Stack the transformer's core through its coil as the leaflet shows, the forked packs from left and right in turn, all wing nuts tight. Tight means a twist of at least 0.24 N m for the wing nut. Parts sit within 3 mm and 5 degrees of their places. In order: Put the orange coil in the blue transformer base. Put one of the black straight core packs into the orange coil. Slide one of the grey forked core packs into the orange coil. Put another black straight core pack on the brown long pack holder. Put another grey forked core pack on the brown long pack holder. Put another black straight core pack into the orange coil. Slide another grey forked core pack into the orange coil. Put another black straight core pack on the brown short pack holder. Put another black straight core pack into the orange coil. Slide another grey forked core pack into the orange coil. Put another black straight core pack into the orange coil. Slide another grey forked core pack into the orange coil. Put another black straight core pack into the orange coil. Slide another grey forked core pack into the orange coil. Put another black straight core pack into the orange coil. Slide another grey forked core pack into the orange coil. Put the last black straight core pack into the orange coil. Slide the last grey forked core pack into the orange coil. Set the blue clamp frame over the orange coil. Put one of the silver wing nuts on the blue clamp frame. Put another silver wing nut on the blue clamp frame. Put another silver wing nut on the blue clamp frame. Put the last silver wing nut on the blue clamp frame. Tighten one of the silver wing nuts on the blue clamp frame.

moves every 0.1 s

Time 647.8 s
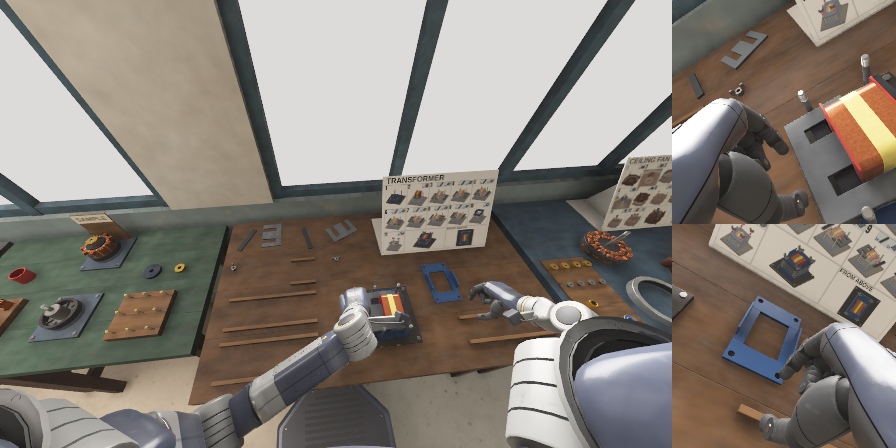C549 R606664313482598499492500600024t515520624i515574625m506543574r490541566l479539559e600606214 L523669312519598502509500400024t516480624i515426625m507457574r490460566l479461559e447635246

L498510499
L500507499
L500504499
hold
hold
hold
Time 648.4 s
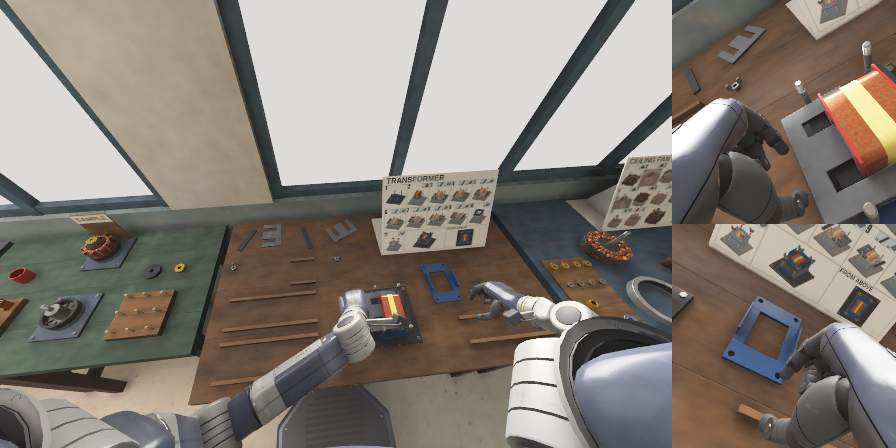C549 R606664313482598499492500600024t515520624i515574625m506543574r490541566l479539559e600606214 L522672312519598502509500400024t516480624i515426625m507457574r490460566l479461559e447635245

L501500499
L503500499500501500500
L504500499
L504500499
L505500499
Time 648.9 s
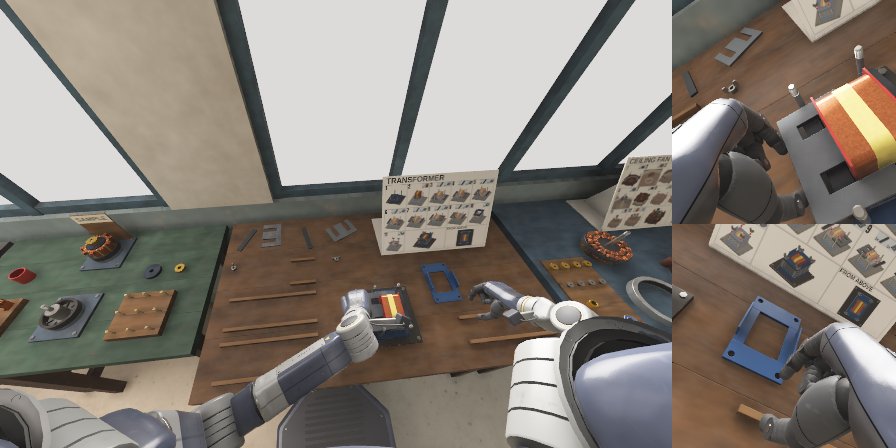C549 R606664313482598499492500600024t515520624i515574625m506543574r490541566l479539559e600606214 L524672312519598502508500400024t515480624i515426625m507457574r490460566l479461559e448635247

L506501500i500501500
L505501500
L505501500
L505501499
L505500499
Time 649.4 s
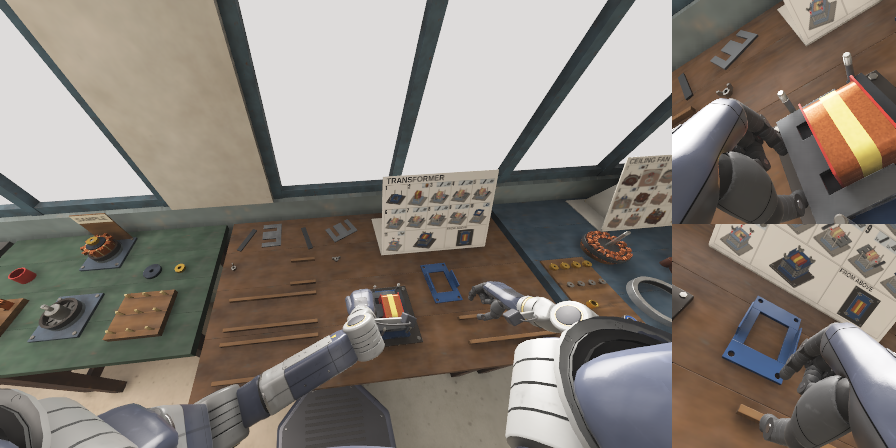C549 R606664313482598499492500600024t515520624i515574625m506543574r490541566l479539559e600606214 L528672312519598502508500400024t515480624i515426625m507457574r490460566l479461559e449635250

L505500500
L505501500
L505500500
L503500500t499500500
L501501499
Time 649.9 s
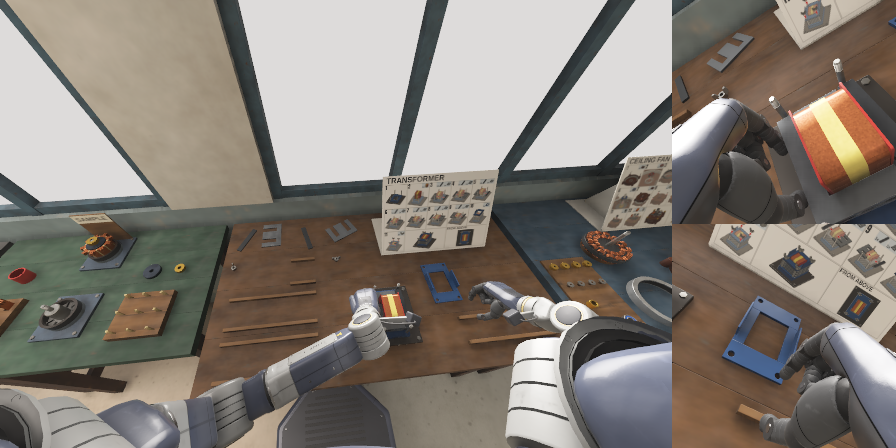C549 R606664313482598499492500600024t515520624i515574625m506543574r490541566l479539559e600606214 L530672313519598502508500400024t515480624i515426625m507457574r490460566l479461559e451634253

L501501499
hold
Lt501500500
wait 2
L494499499
L488496498
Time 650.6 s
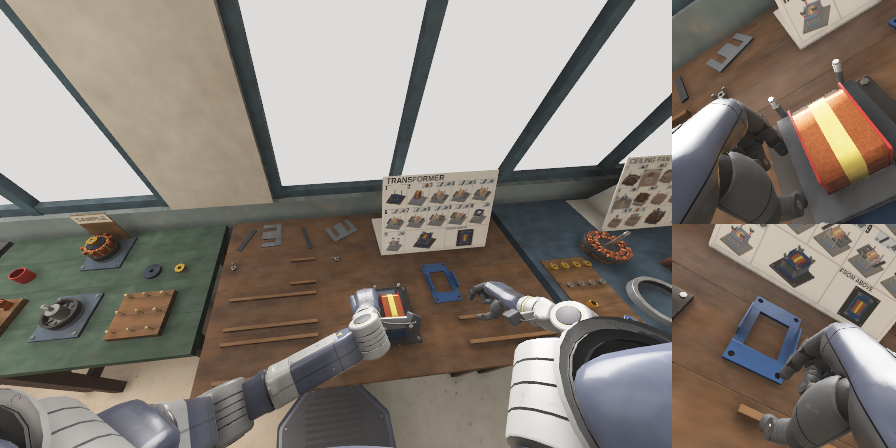C549 R606664313482598499492500600024t515520624i515574625m506543574r490541566l479539559e600606214 L530672313519598502508500400023t515480624i515426625m507457574r490460566l479461559e451634253

L486495498
L487496498
L492498499
hold
hold
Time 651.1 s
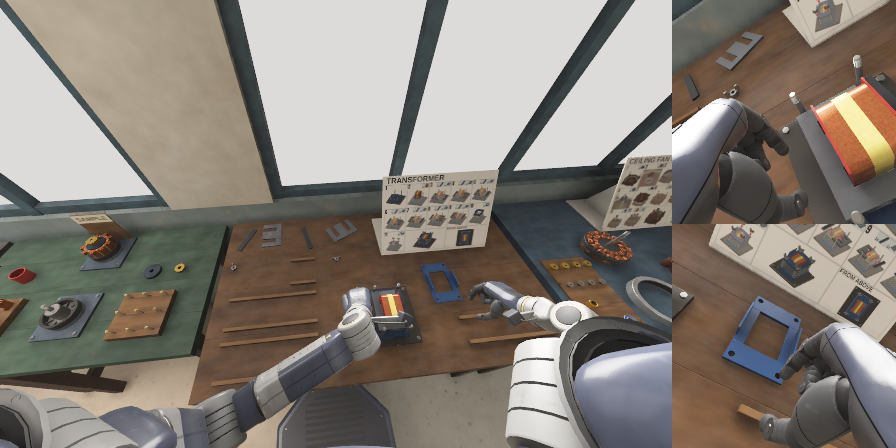C549 R606664313482598499492500600024t515520624i515574625m506543574r490541566l479539559e600606214 L525670313519598502508500400023t515480624i515426625m507457574r490460566l479461559e448635249

hold
L492496504500504500500
L484491510501508501500
L477486515501512502500
R499500499 L474483518501514502500
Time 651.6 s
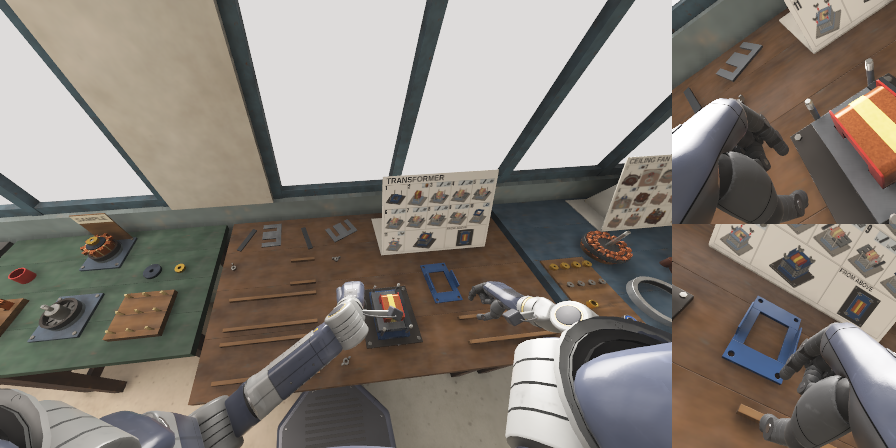C549 R606664313482598499492500600024t515520624i515574625m506543574r490541566l479539559e600606214 L519666317517598500497501400023t515480624i515426625m507457574r490460566l479461559e447635245

L473483522501515502500
L475486525502515502500
L478490529502516502500
L480493531501516502500
L479495530501516502500
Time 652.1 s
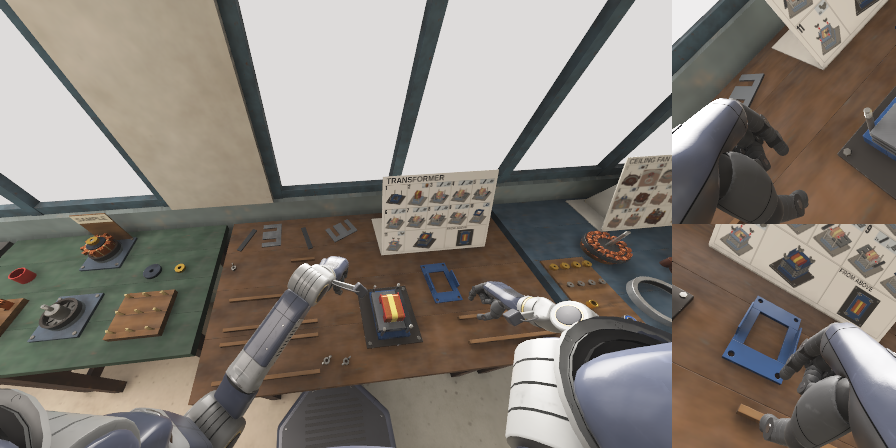C549 R606664313482598499492500600024t515520624i515574625m506543574r490541566l479539559e600606214 L507659332513599498468502405023t515480624i515426625m507457574r490460566l479461559e446635249

L479495529502516502500
L479495530502516502500
L480496530502516502500
L480496531502516502500
L480495531502516502500
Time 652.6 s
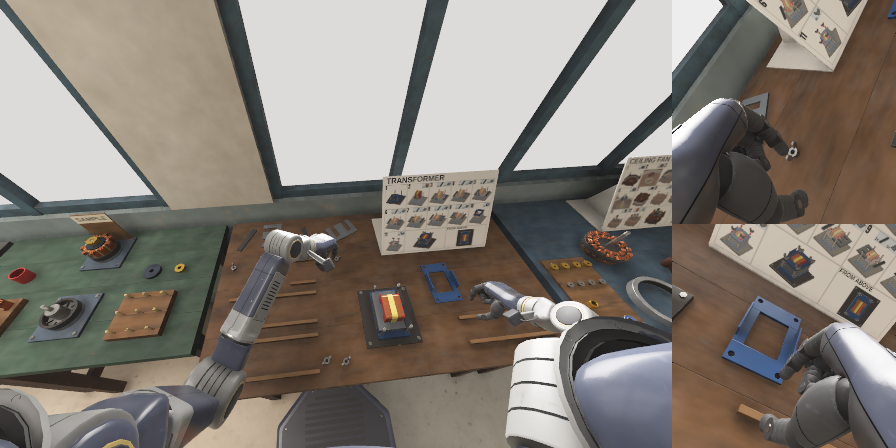C549 R606664313482598499492500600024t515520624i515574625m506543574r490541566l479539559e600606213 L496656349509600497441503419023t515480624i515426625m507457574r490460566l479461559e444631264

L480494531501516502500
L480494530501516502500
L479495530502515502500
L480495530502515502500
L480495531502516502500
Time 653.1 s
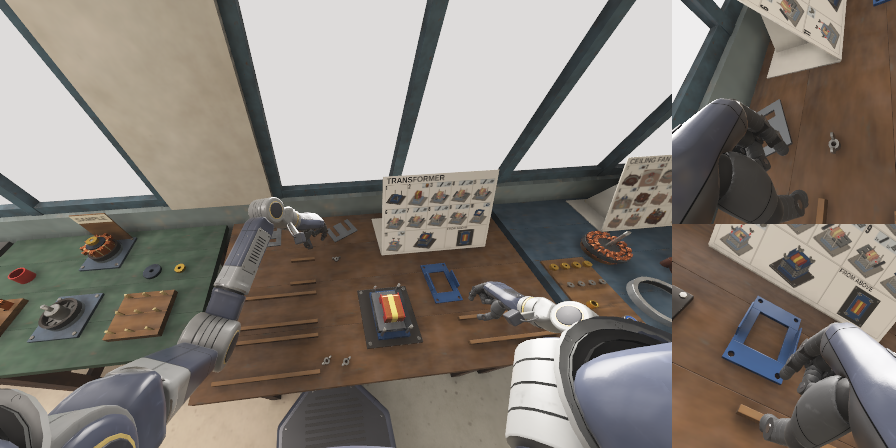C549 R606664313482598499492500600024t515520624i515574625m506543574r490541566l479539559e600606213 L485653366504600497419502441023t515480624i515426625m507457574r490460566l479461559e440621283

L480494531502516502500
L482494528502514502500
L484495525501513502500
L488497518501510501500
L492497511501506501500
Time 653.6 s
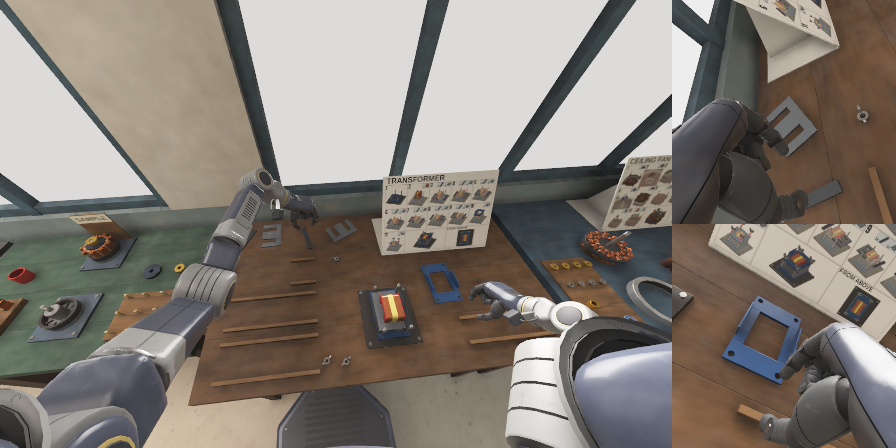C549 R606664313482598499492500600024t515520624i515574625m506543574r490541566l479539559e600606213 L477650381500600499407500463023t515480624i515426625m507457574r490460566l479461559e439604300

L495499504501503500500
L498500501501501500500
hold
hold
B501500500
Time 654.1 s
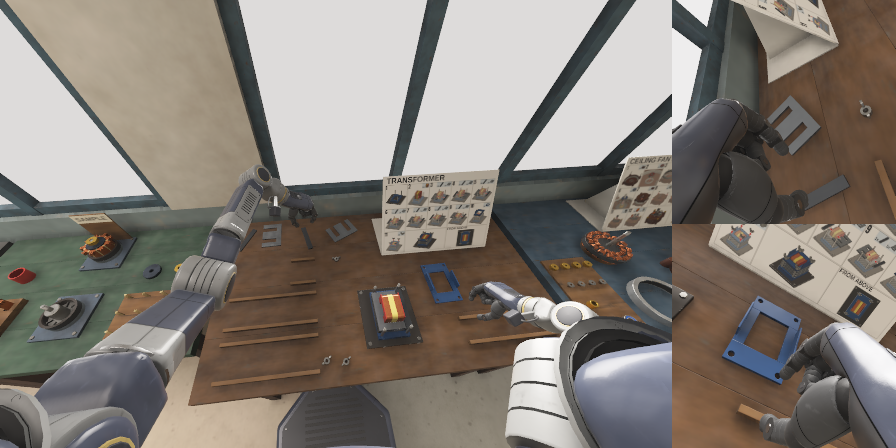C549 R606664313482598499492500600024t515520624i515574625m506543574r490541566l479539559e600606213 L476649383500600500406500466023t515480624i515426625m507457574r490460566l479461559e440602302

B508500500
B518500500
L498502501 B525500500
R499502503500500500500 B522500500
B512500500
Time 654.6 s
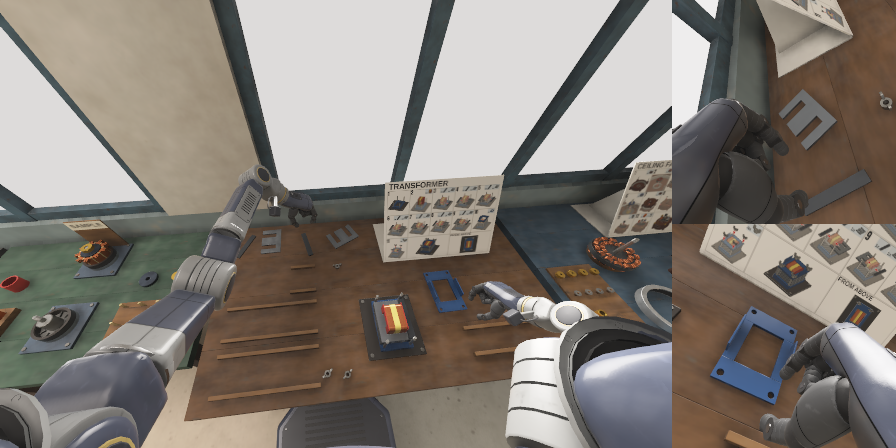C549 R603664310482598499492500600024t515520624i515574625m506543574r490541566l479539559e598606209 L472650379500600500406500465023t515480624i515426625m507457574r490460566l479461559e437602296

hold
hold
hold
R499501501
hold
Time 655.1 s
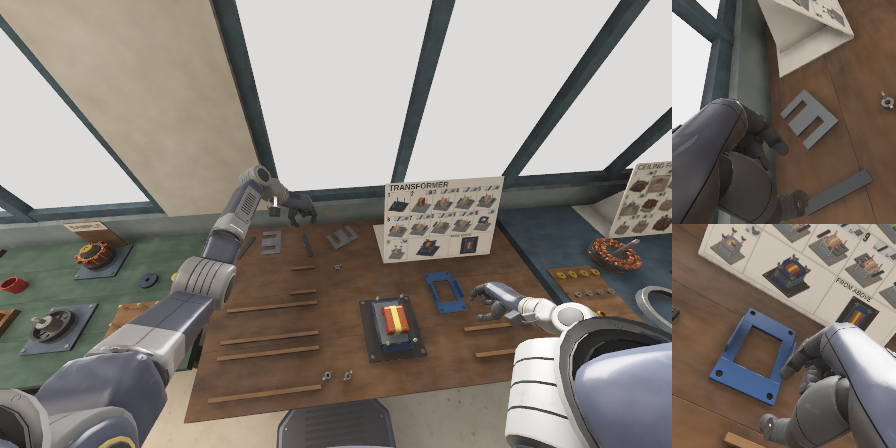C549 R603664308482598499492499600024t515520624i515574625m506543574r490541566l479539559e598606209 L472649377500600500406500465023t515480624i515426625m507457574r490460566l479461559e437602296

hold
hold
hold
hold
hold
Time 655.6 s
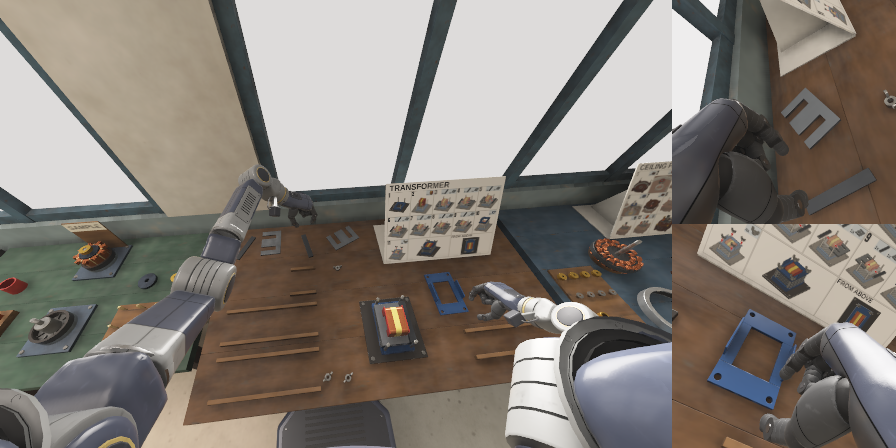C550 R601662310482598499492499600024t515520624i515574625m506543574r490541566l479539559e595604210 L470648380500600500406500466023t515480624i515426625m507457574r490460566l479461559e435601298

R499500500 L499503500
Re503503500 L499506500e501503501
Re504506499 L500509499e500509501
Re505508499 L500512498e500512501
R500499499e505509499 L499515499e500514501
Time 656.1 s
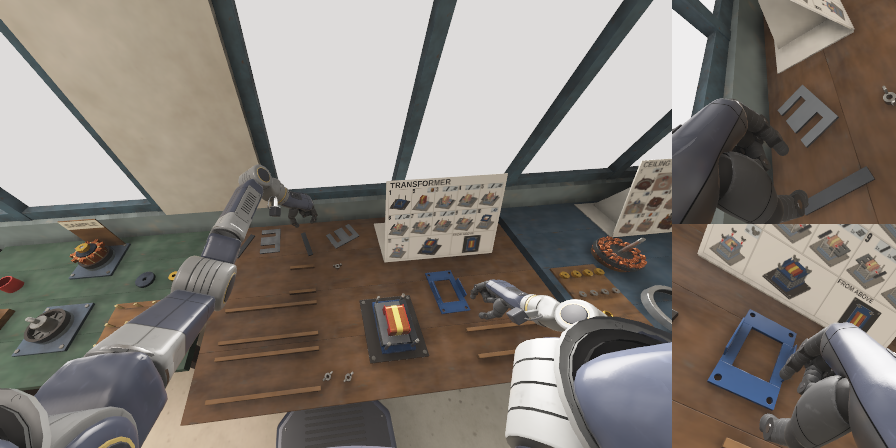C550 R602662310482598499492499600024t515520624i515574625m506543574r490541566l479539559e598606209 L471651379500600500406500465023t515480624i515426625m507457574r490460566l479461559e436604297

Re506510499 L499518499e500516501
Re506511499 L499519499e500517501
Re506511499 L499519499e500518501
Re507511499 L499519499e500519501
Re507511500 L499519499e500518501
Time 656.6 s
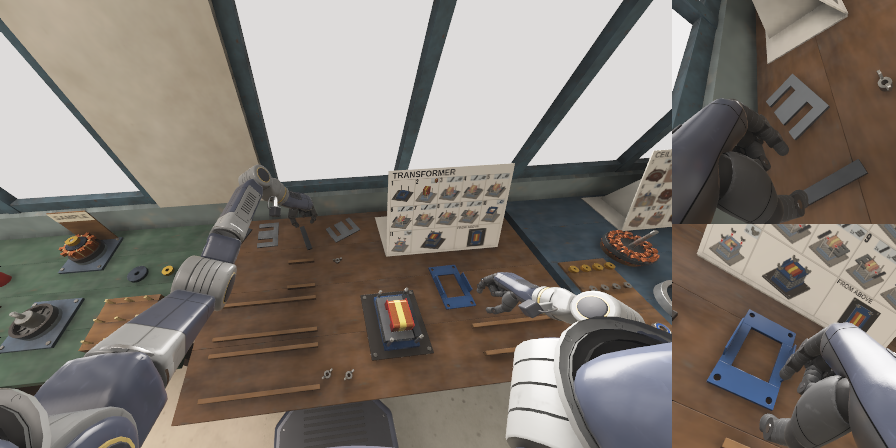C550 R601650312482598499492499600024t515520624i515574625m506543574r490541566l479539559e600601210 L470650380500600500406500465023t515480624i515426625m507457574r490460566l479461559e435603299

Re506510500 L499517499e500516501
Re505508500 L499516499e500514501
R499501499e504507501 L499513499e500511501
Re504505501 L499510498e500508501
L499506499e501505501
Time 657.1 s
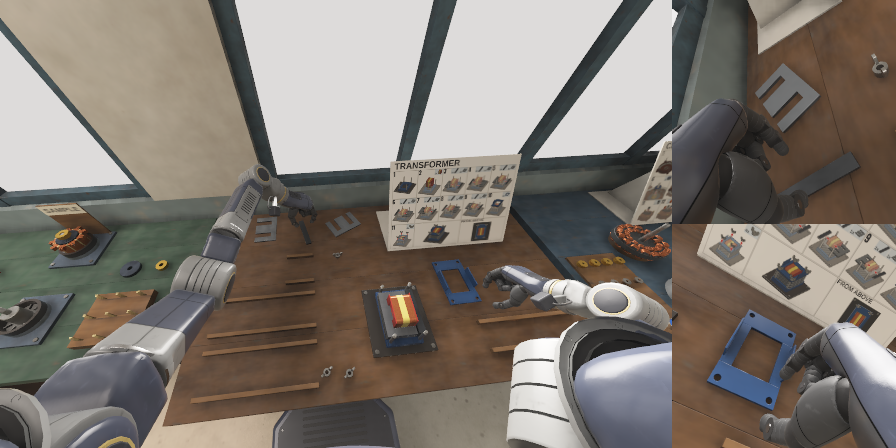C549 R605641312482598499492499600024t515520624i515574625m506543574r490541566l479539559e605597210 L473648380500600500406500465023t515480624i515426625m507457574r490460566l479461559e438601299

Le501501501
L500501499
hold
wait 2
Lt500501501i500498501
Lt499509502i499489502
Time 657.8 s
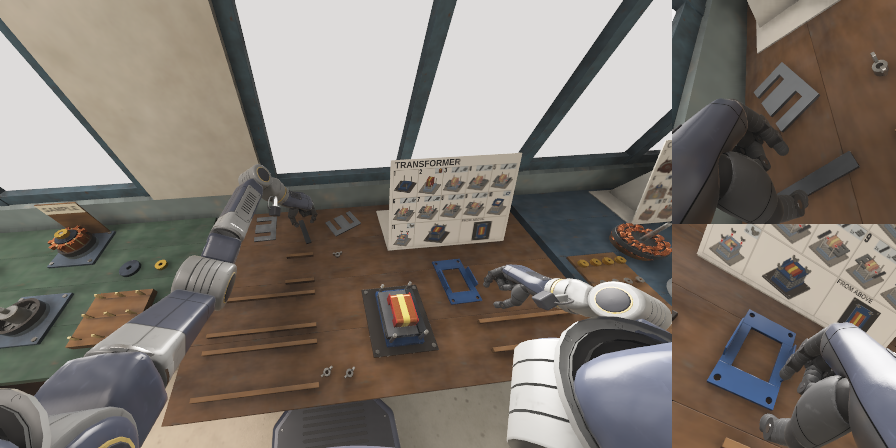C550 R603642315482598499492499600024t515520624i515574625m506543574r490541566l479539559e604598213 L472650384500600500406500465024t515480624i515426626m507457574r490460566l479461559e437603302

R499501499 Lt500520501i500478500
Lt500527498i500475498
Lt501523497i501479497
hold
Lt500506499
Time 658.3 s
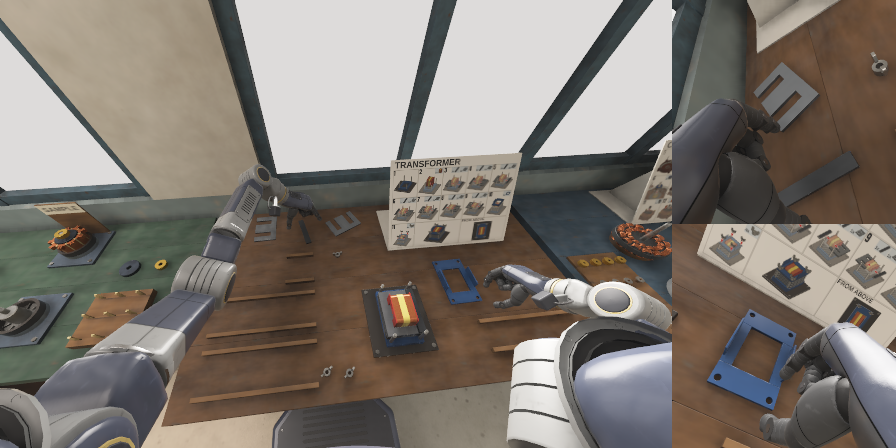C550 R603642315482598499492499600024t515520624i515574625m506543574r490541566l479539559e604598213 L472650384500600500406500465070t515511623i515395624m507457574r490460566l479461559e437603302

hold
hold
L498503498t500497501i500503501
L498505498t500489501i500512501
L497508498t500489501
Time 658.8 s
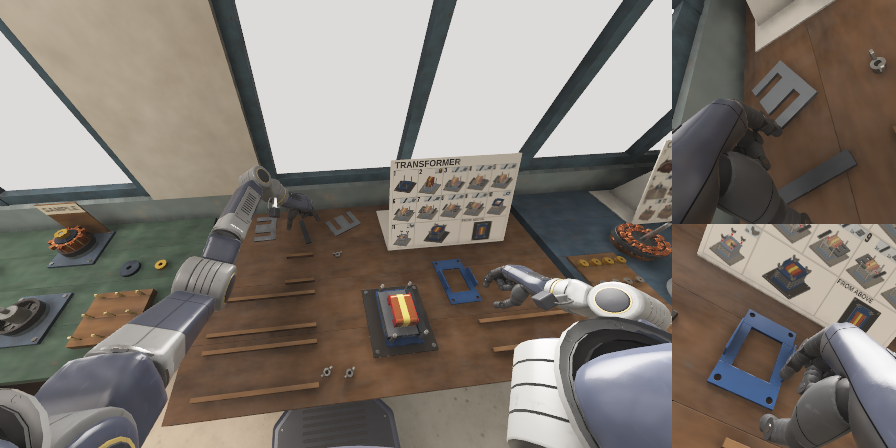C550 R603642315482598499492499600024t515520624i515574625m506543574r490541566l479539559e604598213 L472651383500600500406500465060t515505625i515405626m507457574r490460566l479461559e437603302

L497509498t500488500i500511497
L497510498t500491496i500510488
L498510499t500489490i500513482
L498509499t501488483i501510486
L499508499t501490486i501510493
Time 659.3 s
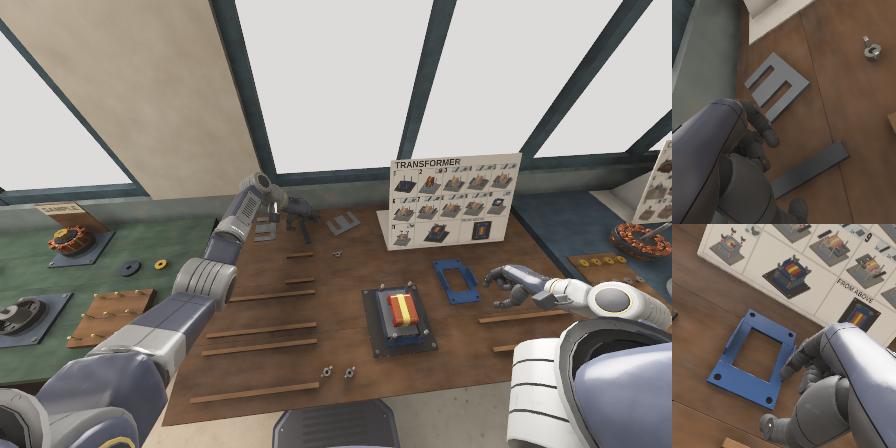C550 R603642315482598499492499600024t515520624i515574625m506543574r490541566l479539559e604598213 L471656383500600500406500465032t516487612i516423608m507457574r490460566l479461559e437604301

L499509499t501489492i501509499
L500509499t500490497i500505500
L499508499t499499499
L499507499t500499499i501504499m500500499r500500499l500500499
L499505499t500499500i500501500m500500501r500499500l500501500
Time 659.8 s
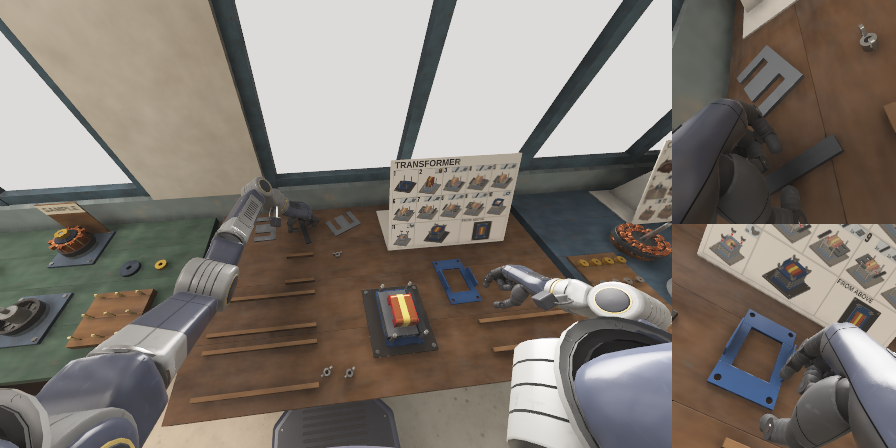C550 R603642315482598499492499600024t515520624i515574625m506543574r490541566l479539559e604598213 L471661383500600500406500465020t516479606i517432607m507457573r490460566l479461559e438604302

L500504499t501497500
Lt500499500i500501500l500500501
Lt501497499i501504499m500500498r500500499l500499499
Lt500498500i500499500m500499500r500501500l500499500
hold
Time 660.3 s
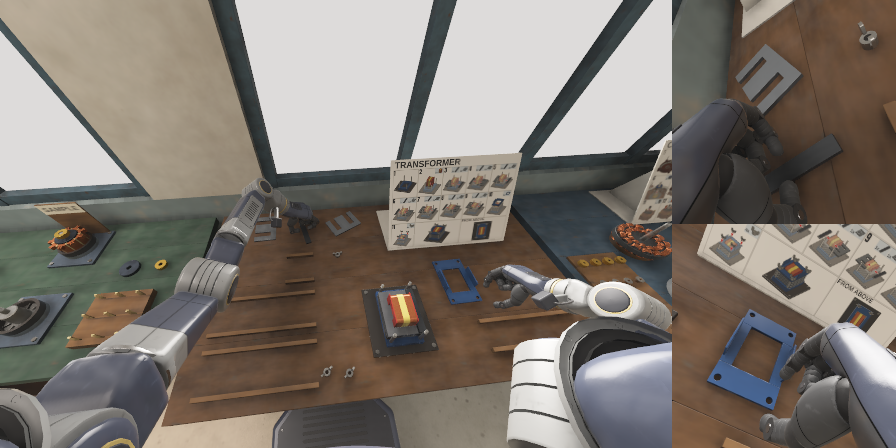C550 R603642315482598499492499600024t515520624i515574625m506543574r490541566l479539559e604598213 L471661383500600500406500465016t517475606i517432607m507456574r490460566l479460559e438604302

Li499497500m500500501l500501501
L499502499
L499504499
L499506499
L499506499501499500500
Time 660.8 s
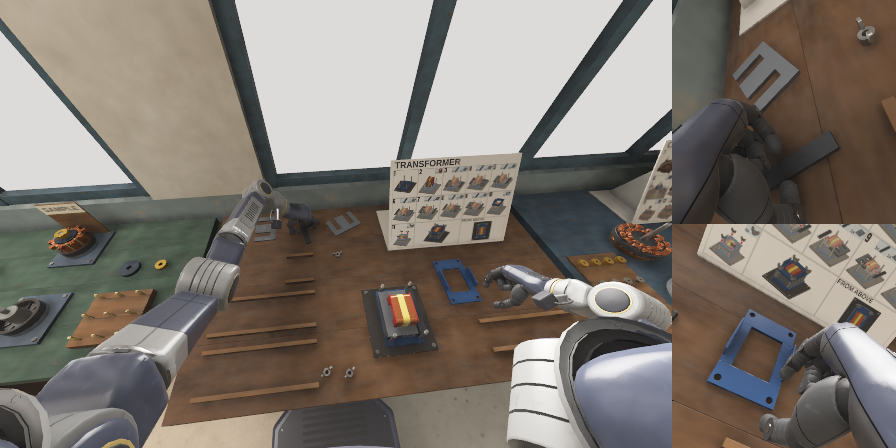C550 R603642315482598499492499600024t515520624i515574625m506543574r490541566l479539559e604598213 L471663383500600500406500465016t517475606i517431607m507457574r490460566l479461560e438604302

L500505499
hold
L500502499
hold
hold
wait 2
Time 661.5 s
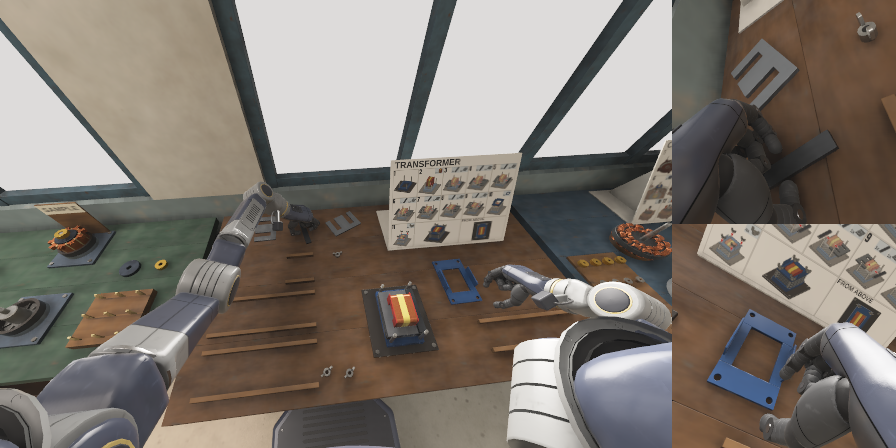C550 R603642315482598499492499600024t515520624i515574625m506543574r490541566l479539559e604598213 L471664383500600501407500464016t517475606i517431607m507457574r490460566l479461560e439604301

L499501499
L499502499
hold
L499501499
L499501499
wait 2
Lt501495500i501505500
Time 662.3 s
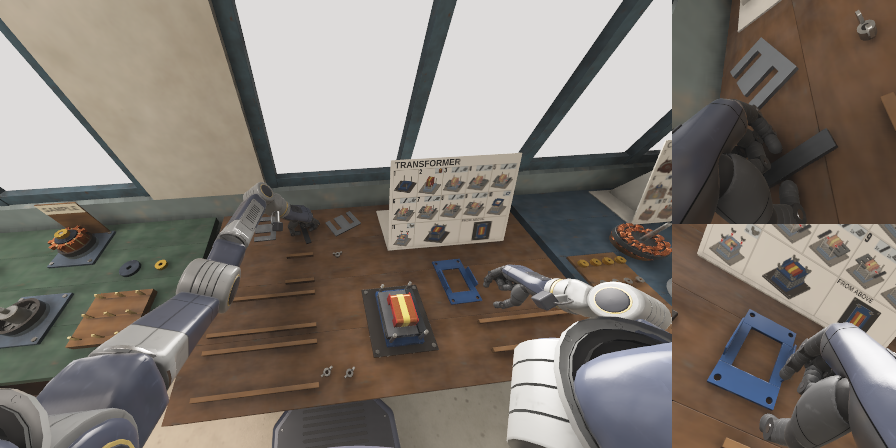C550 R603642315482598499492499600024t515520624i515574625m506543574r490541566l479539559e604598213 L471665383500600501407500464016t517475606i517431607m507457574r490460566l479461560e439604301

hold
hold
Li500504501
Li500504501
Lt500499500i500505500
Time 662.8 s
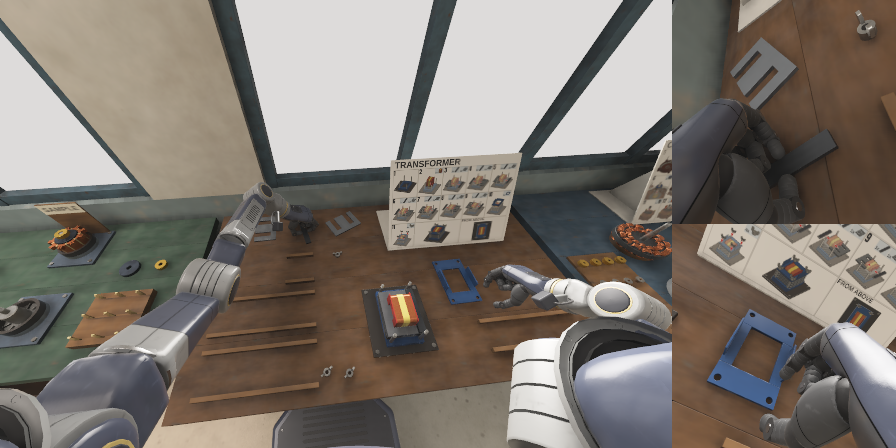C550 R603642315482598499492499600024t515520624i515574625m506543574r490541566l479539559e604598213 L471665383500600501407500464007t518470607i518438608m507457574r490460566l479461560e439604301

Lt500497500i500500499
Lt500501499i500501499
Lt500498498i501503498m500500499r500499499l500499499
L500502499t500496498i501506498m500500497r500500497l501500497
Lt500495498i501506498
L499502499i501506498m500500497r500500497l501500497
L499503499m500500497r500500497l501500497
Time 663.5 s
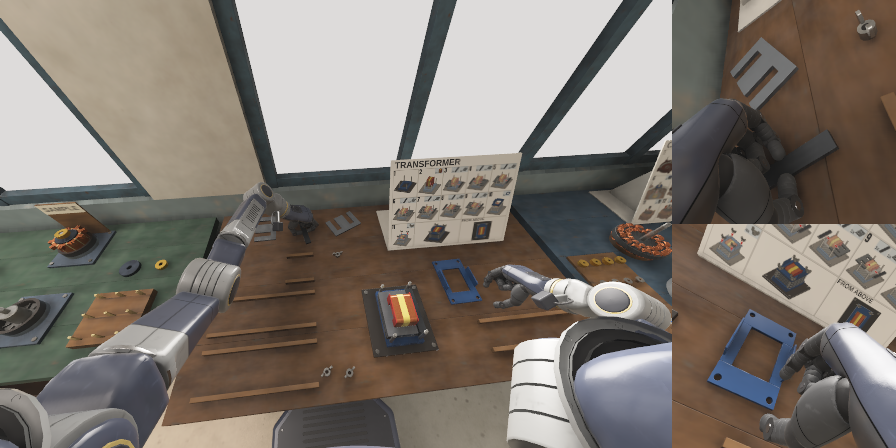C550 R603642315482598499492499600024t515520624i515574625m506543574r490541566l479539559e604598213 L471665383500600501407500464006t518469606i518439608m507457571r490460563l479461557e439604302

Lm500500497r500500497
Lm500500497r500500497l500500498
L500502499
Lm500500497r500499497l500499498
hold
Lm500500497l500499498
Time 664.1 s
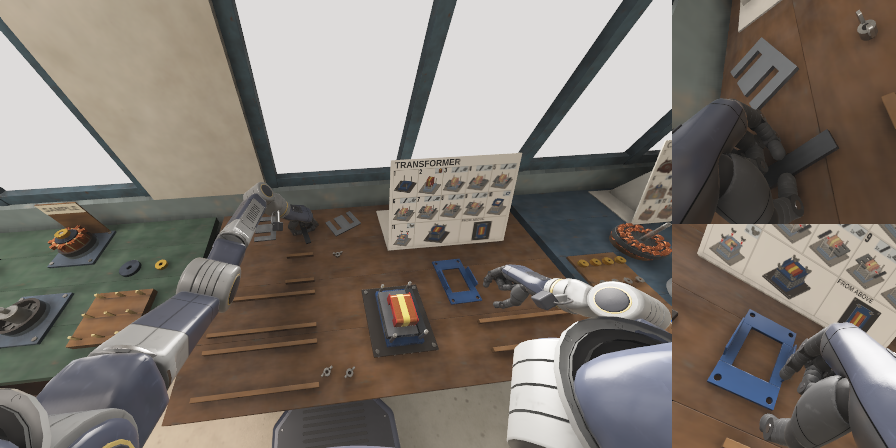C550 R603642315482598499492499600024t515520624i515574625m506543574r490541566l479539559e604598213 L471665383500600501407500464006t518468606i518439608m507456566r491460558l479460553e439604302

hold
Lt501496498m500499498r499499499l500499499
hold
hold
L499499499m500499499r500499499l500499499
L499497498
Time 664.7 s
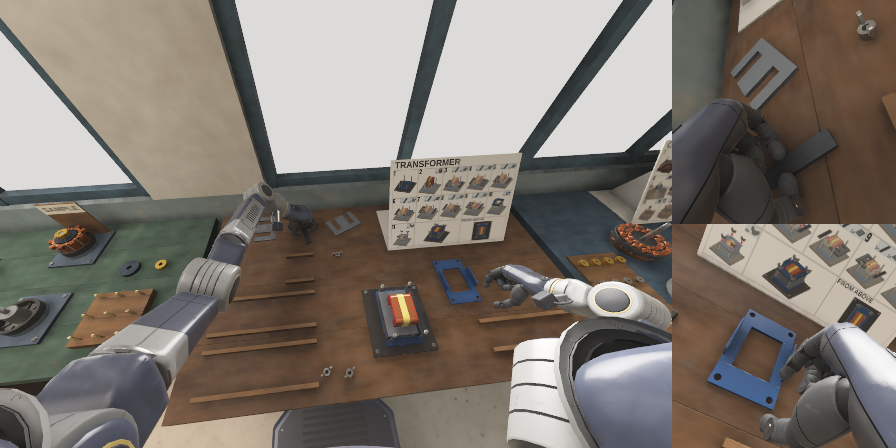C550 R603642315482598499492499600024t515520624i515574625m506543574r490541566l479539559e604598213 L471664383500600500407500465007t519469606i518439608m507455563r490458556l478458551e439604302

L499495498
L499492498
L499490499
L499490499
L500491499
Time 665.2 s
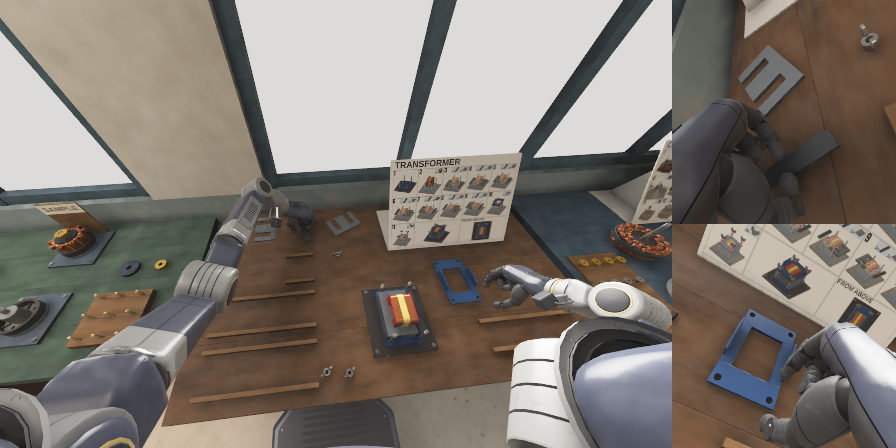C550 R603642315482598499492499600024t515520624i515574625m506543574r490541566l479539559e604598213 L471660383500600501407500464007t519469607i518439608m507455562r490458556l478458551e438605301

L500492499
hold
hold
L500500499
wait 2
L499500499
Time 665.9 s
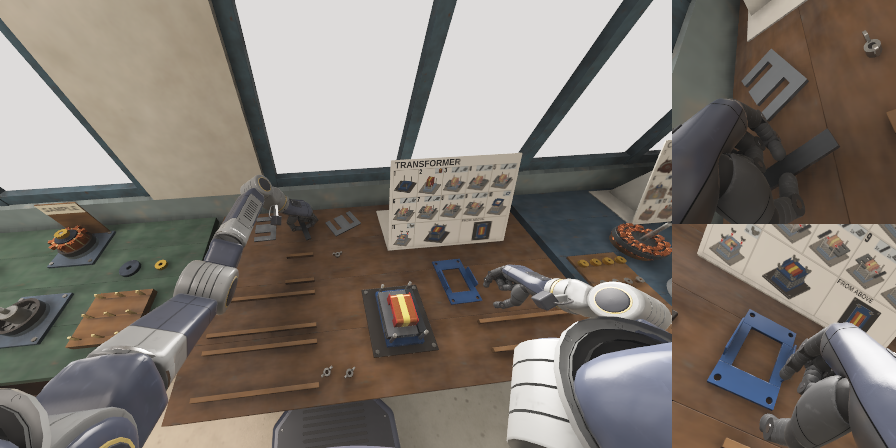C550 R603642314482598499492499600024t515520624i515574625m506543574r490541566l479539559e604598213 L471658383500600500407500464007t519469607i518439608m507455562r490458556l478458551e438605301

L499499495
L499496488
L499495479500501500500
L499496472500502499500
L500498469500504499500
